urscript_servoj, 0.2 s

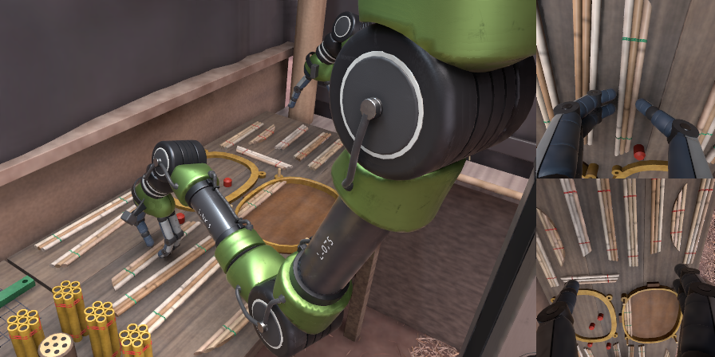R joints 50 15 118 27 -100 149, 418 -540 164, 0 0 -100, -99 10 0, 126, tips 0 -75 146, 12 74 147, -12 74 147. L joints -29 13 94 -15 -71 -157, 556 -10 26, 0 1 -100, 99 -11 0, 26, tips 0 22 145, 12 -21 146, -12 -21 146. Torso joints 597. Base. Camera 52 601 675, 34 -78 -53, -90 -43 5
servoj([0.8639, 0.2533, 2.0580, 0.4678, -1.7469, 2.5991]) # right
rq_move(0) # right
set_thumb([0.000, -0.075, 0.146]) # right
set_index([0.012, 0.074, 0.147]) # right
set_middle([-0.012, 0.074, 0.147]) # right
servoj([-0.5037, 0.2330, 1.6445, -0.2672, -1.2310, -2.7452]) # left
rq_move(202) # left
set_thumb([0.000, 0.022, 0.145]) # left
set_index([0.012, -0.021, 0.146]) # left
set_middle([-0.012, -0.021, 0.146]) # left
set_torso([0.597])
set_base([0.000, 0.000, 0.0000])

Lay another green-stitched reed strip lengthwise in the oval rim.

servoj([-0.5040, 0.2382, 1.6351, -0.2678, -1.2269, -2.7438]) # left
rq_move(179) # left
set_thumb([0.000, 0.028, 0.145]) # left
set_index([0.012, -0.027, 0.146]) # left
set_middle([-0.012, -0.027, 0.146]) # left
set_base([0.000, 0.000, 0.0001])
